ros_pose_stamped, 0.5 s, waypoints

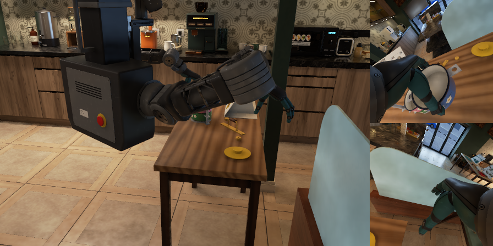R 362 -445 1054, 14 5 -99, 26 -96 -1, 96, tips 15 -12 123, 21 106 124, 4 106 125, -13 107 122. L 558 66 980, 5 -6 -100, -73 68 -7, 96, tips 16 18 120, 21 -112 121, 4 -111 123, -13 -109 120. Base. Camera -628 -878 1438, 70 60 -38, 65 -76 0
right_pose: {position: {x: 0.3621, y: -0.4453, z: 1.0536}, orientation: {x: -0.989, y: -0.132, z: -0.071, w: 0.016}}
right_gripper: {position: 0.0960}
right_thumb: {thumb_x: 0.0150, thumb_y: -0.0119, thumb_z: 0.1231}
right_index: {index_x: 0.0211, index_y: 0.1056, index_z: 0.1242}
right_middle: {middle_x: 0.0040, middle_y: 0.1062, middle_z: 0.1253}
right_ring: {ring_x: -0.0125, ring_y: 0.1067, ring_z: 0.1216}
left_pose: {position: {x: 0.5580, y: 0.0660, z: 0.9800}, orientation: {x: -0.401, y: 0.915, z: -0.035, w: 0.012}}
left_gripper: {position: 0.0960}
left_thumb: {thumb_x: 0.0157, thumb_y: 0.0180, thumb_z: 0.1195}
left_index: {index_x: 0.0213, index_y: -0.1120, index_z: 0.1207}
left_middle: {middle_x: 0.0041, middle_y: -0.1112, middle_z: 0.1231}
left_ring: {ring_x: -0.0129, ring_y: -0.1091, ring_z: 0.1204}
base: {forward: 0.0000, left: 0.0000, turn_left: 0.000}

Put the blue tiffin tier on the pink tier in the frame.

right_pose: {position: {x: 0.3622, y: -0.4453, z: 1.0536}, orientation: {x: -0.989, y: -0.132, z: -0.070, w: 0.016}}
left_pose: {position: {x: 0.6503, y: 0.1116, z: 1.0369}, orientation: {x: -0.491, y: 0.870, z: -0.035, w: 0.017}}
left_thumb: {thumb_x: 0.0140, thumb_y: 0.0121, thumb_z: 0.1205}
left_index: {index_x: 0.0209, index_y: -0.0999, index_z: 0.1247}
left_middle: {middle_x: 0.0046, middle_y: -0.1047, middle_z: 0.1241}
left_ring: {ring_x: -0.0119, ring_y: -0.1061, ring_z: 0.1214}
